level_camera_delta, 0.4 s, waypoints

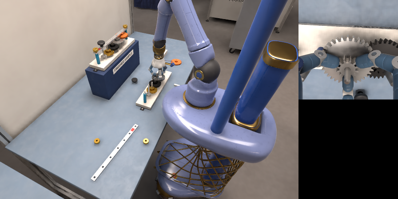R 57 752 953, 1 100 1, -78 1 -62, 28, tips 0 -23 132, 19 10 132, -19 10 133. Base. Camera 822, 0 71 70, 100 0 0

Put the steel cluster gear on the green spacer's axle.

R500499500499499501513t500493500i507504500m492505500 B501500500
